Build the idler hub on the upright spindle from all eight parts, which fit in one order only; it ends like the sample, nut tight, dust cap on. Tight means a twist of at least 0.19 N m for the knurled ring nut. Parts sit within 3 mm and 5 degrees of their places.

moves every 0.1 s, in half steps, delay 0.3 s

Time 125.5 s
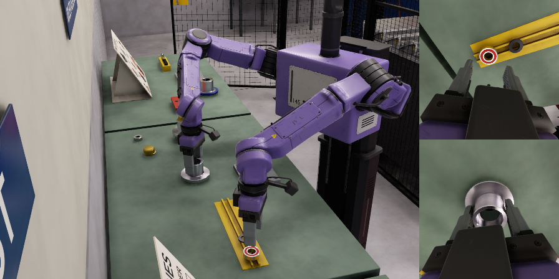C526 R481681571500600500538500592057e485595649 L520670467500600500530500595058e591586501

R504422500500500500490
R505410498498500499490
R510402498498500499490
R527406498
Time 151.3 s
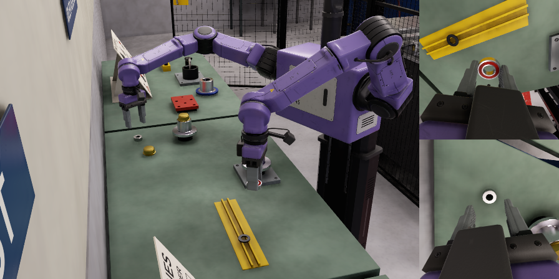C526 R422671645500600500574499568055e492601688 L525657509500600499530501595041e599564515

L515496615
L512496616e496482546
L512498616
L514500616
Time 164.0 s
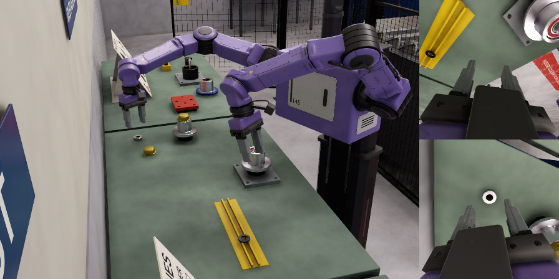C526 R422671645500600500574500568055e492602688 L527652534521597486568496573050e589569518

L478506391511538515500
L478512391512538514500
L478522391511536511500
L477532389510534508500
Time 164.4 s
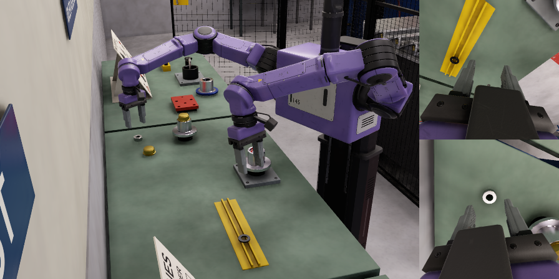C526 R422671645500600500574500568055e492601688 L523652516510599489582498557050e596575506

L478542387510534506500
L479548389509532504500e496570468
L482556408509526504500
L488564430506520502500
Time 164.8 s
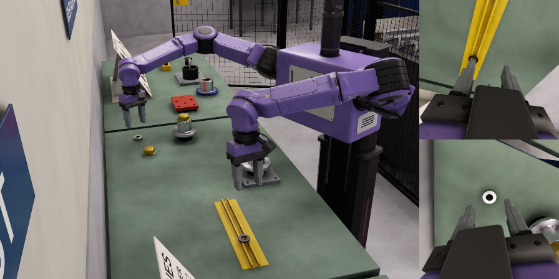C526 R422671645500600500574500568055e492601688 L519656498502600495592500539050e600583497

L493568460503512503500
L497564481
L498550495
L500536500
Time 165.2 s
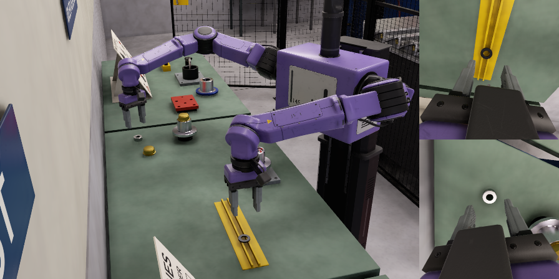C526 R422671645500600500574500568055e492602688 L517665484501600500597500525050e599594493

hold
hold
hold
hold
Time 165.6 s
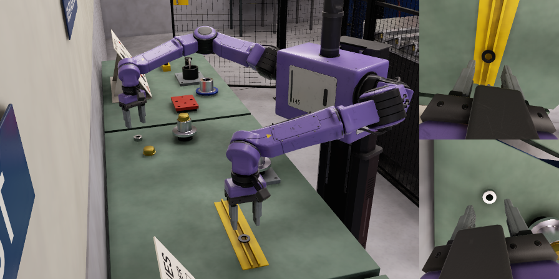C526 R422671645500600500574500568055e492602688 L517673482500600500597500523050e598598492

L500502500
L498506499
L497512501
L497518501
L497526501
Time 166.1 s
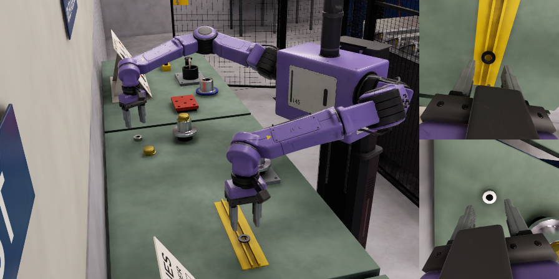C526 R422671645500600500574500568055e492601688 L516674483499600500597501523050e598599491

L497532501
L497536501
L499538502
L501534503e495522496
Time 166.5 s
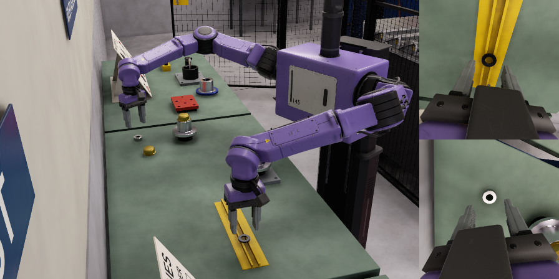C526 R422671645500600500574500568055e492601688 L516677483500600500597500523050e597600492

L501528503
L502520501
L500514500
hold
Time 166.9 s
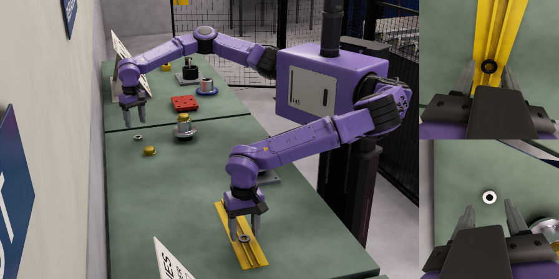C526 R422671645500600500574500568055e492601688 L516683483500600500597500523050e596602491

hold
hold
L500500500500500500460
L502500501500500500460
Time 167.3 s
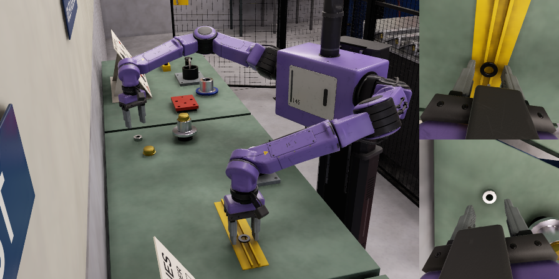C526 R422671645500600500574500568055e492601688 L516685483500600500597500523050e595604491

L502500501500500500460
L500500500500500500490
L500500500500500500490
L500500500500500500490
hold
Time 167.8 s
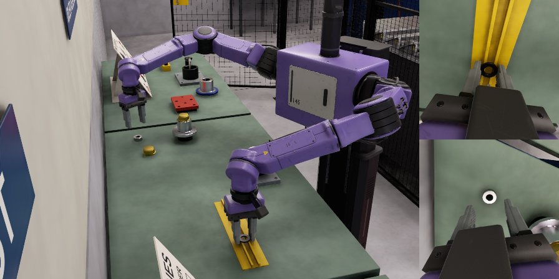C526 R422671645500600500574500568055e492601688 L516685483500600500597500523031e595604491

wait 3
L500494500
L500484500
L500468500
L502452501
L502434505
L504424512
L507426540
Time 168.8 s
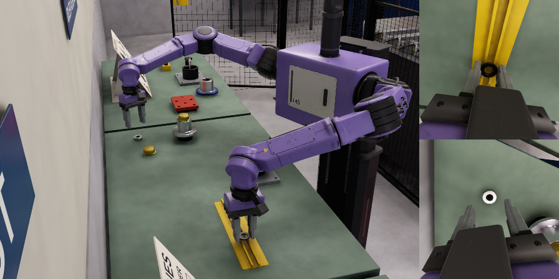C526 R422671645500600500574500568055e492601688 L516682483499600500597501523031e596603491

L511438567e517460505
L515450593e517460507
L518458607e513462510
L518460612
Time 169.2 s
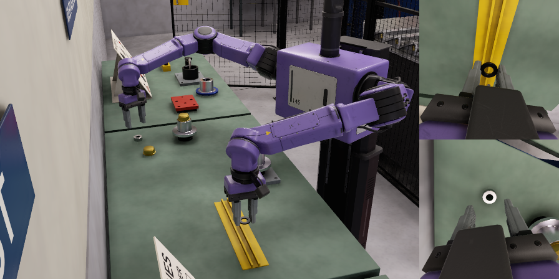C526 R422671645500600500574500568055e492601688 L516671486499600500597501523031e598597492

L520462614
L519462616
L519464616
L521470617e492462525
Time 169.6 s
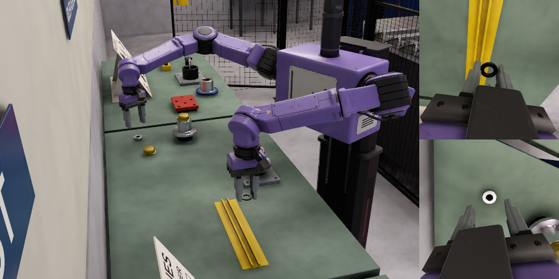C526 R422672645500600500574499568055e492602688 L519664503499600499597501523031e601590493

L523476616e489466526
L524484618e485470526
L524492618
L526498619
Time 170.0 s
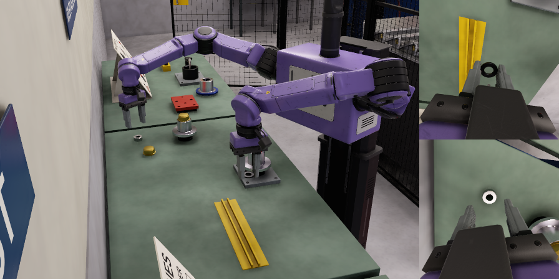C526 R422671645500600500574500568055e492602688 L522658522499600499597501523031e600583497

L526500619
L528498620
L526498619e467476547
L525500612e468480545
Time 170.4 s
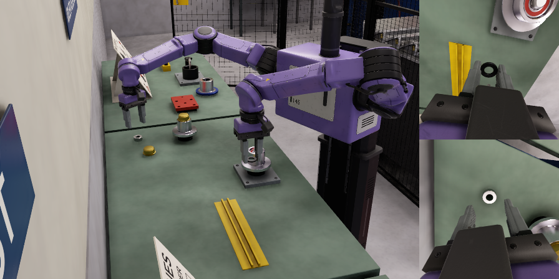C526 R422671645500600500574500568055e492601688 L526656541499600499597501523031e597578502

L523504601
L519512575
L513522551
L508526527
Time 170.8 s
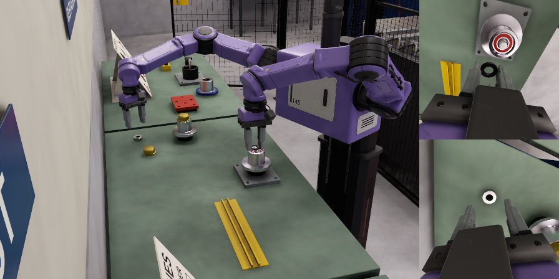C526 R422672645500600500574500568055e492602688 L530656560500600499597501523031e592573510

L504524512
hold
hold
hold
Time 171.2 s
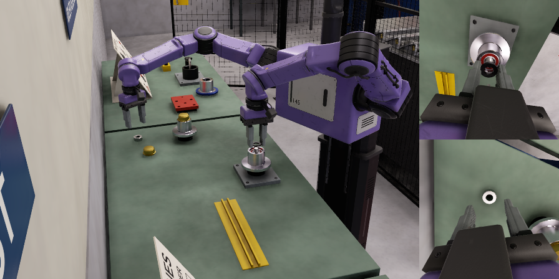C526 R422671645500600500574500568055e492602688 L532660569500600499597500523031e588572515

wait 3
L500502500
hold
L502502501
L502502501
L502504501
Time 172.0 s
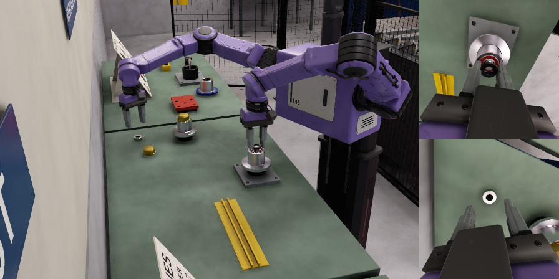C526 R422671645500600500574500568055e492602688 L532661569500600500597500523031e587573515

L500506500
L500506500
L500506500
L500506500
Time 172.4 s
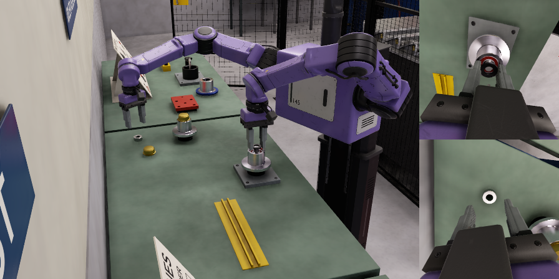C526 R422671645500600500574500568055e492602688 L532662569500600500597501523031e587573515

L502508501
L502508501
hold
L500506500
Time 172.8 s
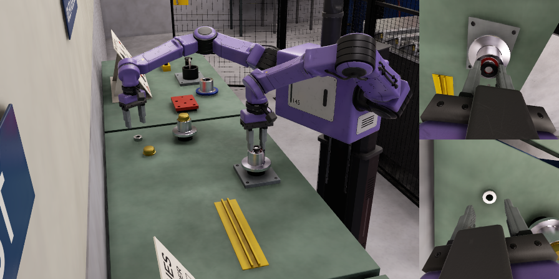C526 R422671645500600500574500568055e492602688 L532663569500600500597500523031e587573515

L500506500
L500506500
L500508500
L500500500
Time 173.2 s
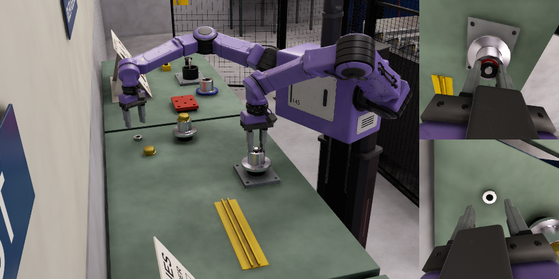C526 R422671645500600500574500568055e492602688 L532664569500600500597500523031e586573515

hold
hold
hold
hold
hold
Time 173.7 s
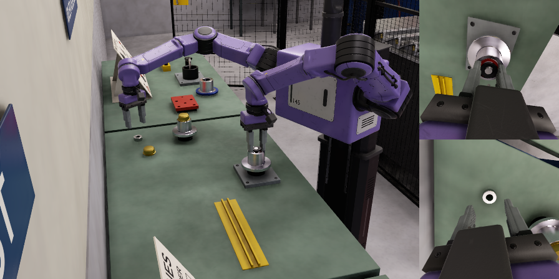C526 R422672645500600500574500568055e492602688 L532664569500600500597500523031e586573515

L500500500500500500515
L500500500500500500511
hold
hold
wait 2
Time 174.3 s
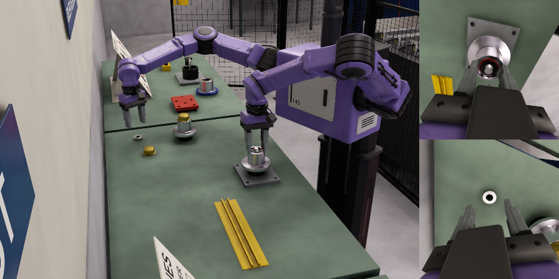C526 R422671645500600500574500568055e492602688 L532664569500600500597500523042e586573515

L500494500
R500502500 L500484500
R500504500 L500468500
R502506501 L502452501
R502510501 L502434496
R502512501 L505424487500498500500
R503516499 L513434458500492500500e551482476
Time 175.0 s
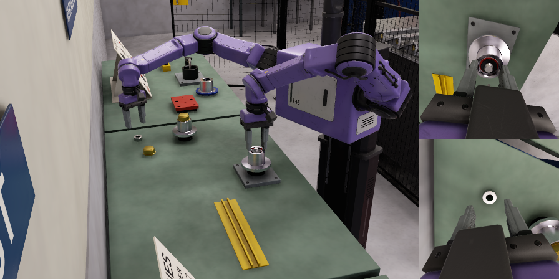C526 R422672645500600500574500568055e492602688 L532662569500600500597500523042e587573515

R501516498 L522452427500484500500e563492459
R501518498 L528470401501478498500
R501518498 L532478388501476498500
R501518498 L534482382501476498500
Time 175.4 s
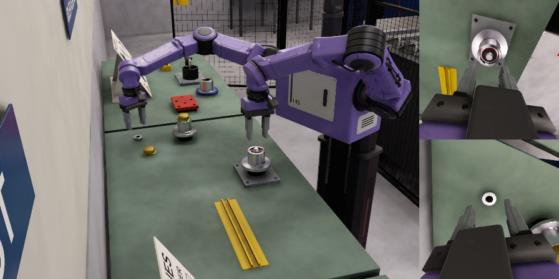C526 R422674645500600500574499567055e492602688 L533651567499600500597501524042e593569515

R500518500 L535484380500476500500
R500518500 L535484380498474499500e582518454
R501518498 L533484379498474499500
R503518499 L532486381499474497500
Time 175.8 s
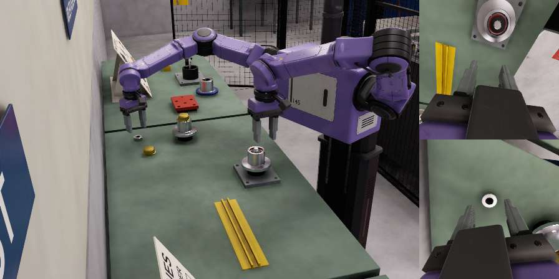C526 R422677645500600500574499568055e492603687 L537646550499600500593500536042e605569506

R501518498 L530486380498476499500
R500518500 L531484379498476499500
R500518500 L533484379498476499500e566528478
R500518500 L534484378498474499500e560530480
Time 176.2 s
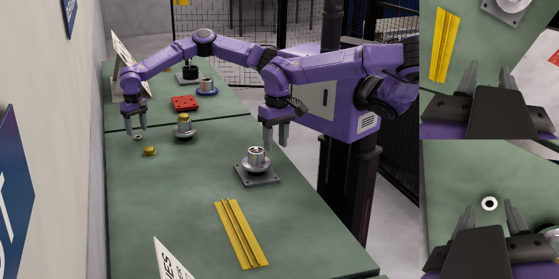C526 R422680645500600500574499567055e491604687 L543643531499600500587500549042e619572499

R500518500 L536484378498474499500e554530484
R500516500 L534486382498476499500e547526487
R500516500 L530488391499478497500e537522489
R502514501 L526490407499480497500
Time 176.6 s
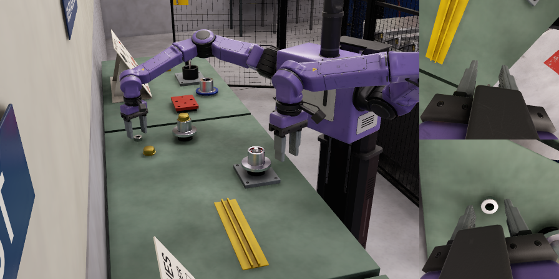C526 R422683645500600500574499568055e491605687 L548641512499600500580500560042e630576495

R500512500 L521490424498484499500
R500508500 L517494444498488499500
L511494463
R500502500 L507498479
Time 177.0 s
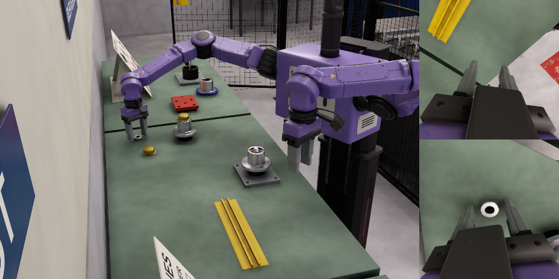C526 R422685645500600500574499568055e490606686 L553638494500600500571500570042e637580493

L502498490500498500500
hold
hold
L500500500
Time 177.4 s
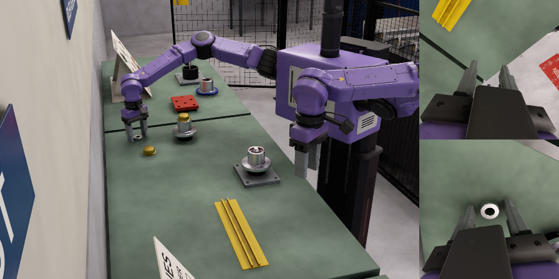C526 R422686645500600500574500568055e490606686 L555638487500600500568500574042e639581493

hold
R502500501500500500460
R502500501500500500460
R500500500500500500460
R500500500500500500490
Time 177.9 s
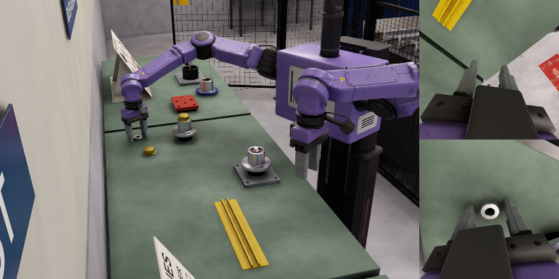C526 R422687645500600500574500568055e490606686 L555637486500600500567500574042e639581493

R500500500500500500490
R500500500500500500490
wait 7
R498500499
hold
hold
hold
hold
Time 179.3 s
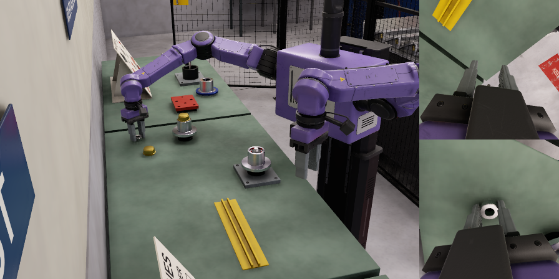C526 R422687645500600500574500568032e490606686 L555638486500600500567500574042e639581493

R500494500
R500486500
R500470500
R502454501
R502434501
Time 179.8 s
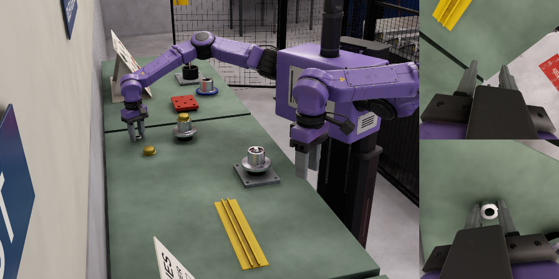C526 R422686645500600500574500568032e490606686 L555638486500600500567500574042e639581493

R502416501
R502400501
R503394497
R514404482500494500500
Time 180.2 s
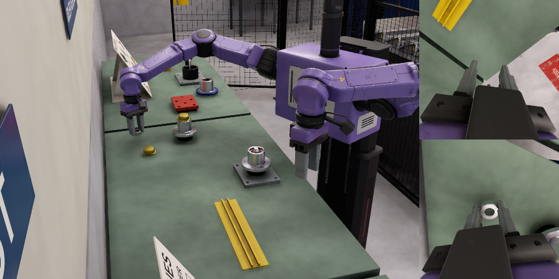C526 R422679645500600500574500568032e491604687 L555638486500600500567500574042e639581493

R531422463500488500500
R549444440501480498500
R559462425501474498500
R566472415501472498500
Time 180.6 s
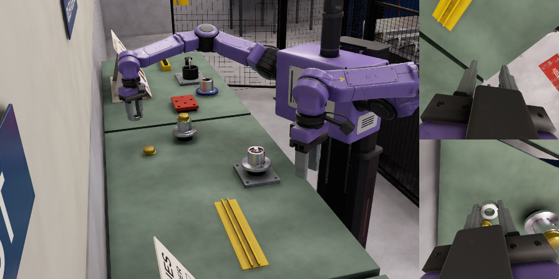C526 R423663644500600500573500569032e493600688 L555638486500600500567500574042e639581493

R570476410500470500500
R570476410500470500500
R570476410500470500500
R570478410498470499500
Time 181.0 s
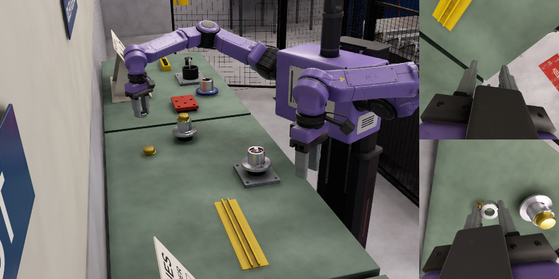C526 R432656632500600501563499578032e494596688 L555638486500600500567500574042e639581493

R573478409498470499500
R577482413498468499500
R585486421500468500500
R593492433500466500500
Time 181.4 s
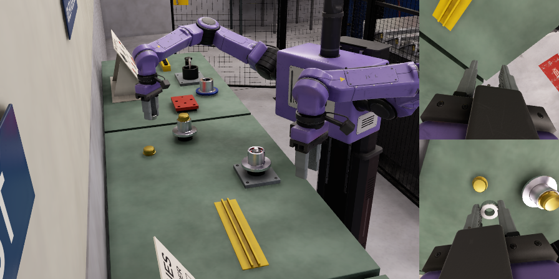C526 R444653617500600501549499587032e494592684 L555638486500600500567500574042e639581493

R600496442500466500500
R602500447499464497500
R604502448499464497500
R606502449499464497500
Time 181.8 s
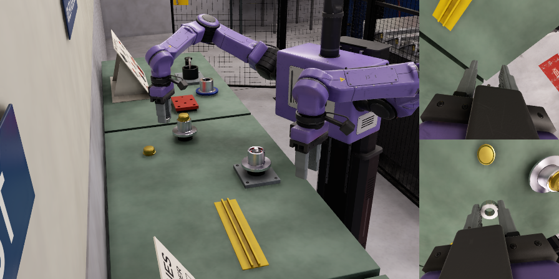C526 R457651604499600501532499595032e493588680 L555638486500600500567500574042e639581493

R606502449500464500500
R608502450500464500500
R607504451500464500500
R607504451499464497500
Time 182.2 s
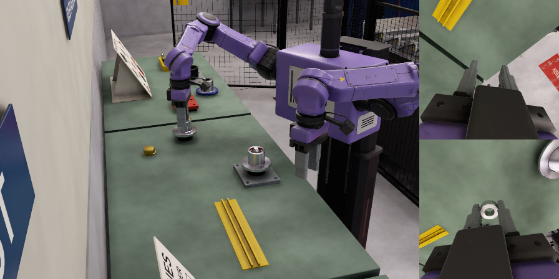C526 R474651596500600501512499599032e493586677 L555638486500600500567500574042e639581493

R607504451499464497500
R605502451499464497500
R605502451498462499500
R605502451498462499500
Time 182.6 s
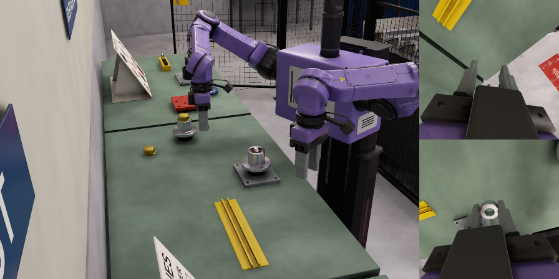C526 R491651588499600501492499600032e493583671 L555638486500600500567500574042e639581493

R607504451498462499500
R605504451501464498500
R603504450501464498500
R596506451499466497500
